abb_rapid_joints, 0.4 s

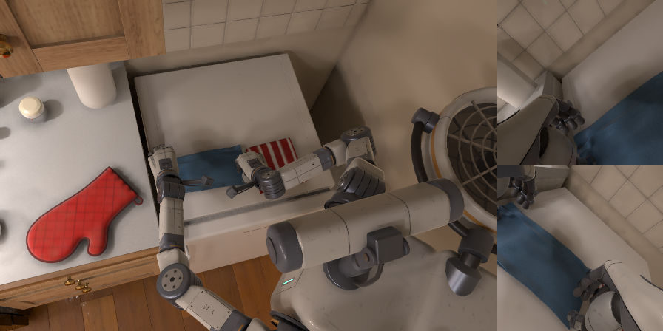R joints 2 53 -47 129 -3 -93 99, 319 -236 36, 2 -1 -100, 76 -65 2, 21, tips 15 30 124, 21 66 125, 4 67 125, -13 68 122, -28 69 109. L joints 58 -2 -92 49 46 -22 24, 526 -147 23, 15 -16 -98, -67 71 -22, 48, tips 15 -15 124, 21 -78 125, 4 -79 126, -13 -79 121, -28 -81 109. Torso joints 681. Camera 228 232 1252, 7 -38 -92, -86 -48 14
T_ROB_R: MoveAbsJ [2.2,53.0,-47.0,129.4,-2.6,-92.8,99.0], vmax, fine, tool0;
T_ROB_R: g_MoveTo 21.0;
T_ROB_R: Set_thumb [15.2,30.0,123.6];
T_ROB_R: Set_index [21.1,65.5,124.6];
T_ROB_R: Set_middle [4.2,66.5,124.7];
T_ROB_R: Set_ring [-12.7,67.7,121.6];
T_ROB_R: Set_little [-28.1,69.2,109.1];
T_ROB_L: MoveAbsJ [58.3,-1.7,-91.6,49.3,46.0,-21.7,24.0], vmax, fine, tool0;
T_ROB_L: g_MoveTo 48.3;
T_ROB_L: Set_thumb [14.8,-15.2,124.5];
T_ROB_L: Set_index [21.1,-78.2,125.1];
T_ROB_L: Set_middle [4.0,-78.7,125.6];
T_ROB_L: Set_ring [-12.7,-78.6,121.2];
T_ROB_L: Set_little [-27.6,-80.7,108.9];
Set_torso [680.6];

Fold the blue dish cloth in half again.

T_ROB_R: MoveAbsJ [2.0,52.8,-47.2,128.7,-3.0,-92.2,99.0], vmax, fine, tool0;
T_ROB_R: g_MoveTo 24.9;
T_ROB_R: Set_thumb [15.2,26.7,123.9];
T_ROB_R: Set_index [21.1,67.0,124.8];
T_ROB_R: Set_middle [4.7,66.9,124.9];
T_ROB_R: Set_little [-28.0,69.1,109.1];
T_ROB_L: MoveAbsJ [58.0,-1.9,-91.7,48.8,45.9,-21.2,23.9], vmax, fine, tool0;
T_ROB_L: g_MoveTo 48.9;
T_ROB_L: Set_thumb [15.0,-14.9,124.7];
T_ROB_L: Set_middle [4.0,-78.8,125.5];
T_ROB_L: Set_ring [-12.6,-78.7,121.2];
T_ROB_L: Set_little [-27.5,-80.9,108.7];
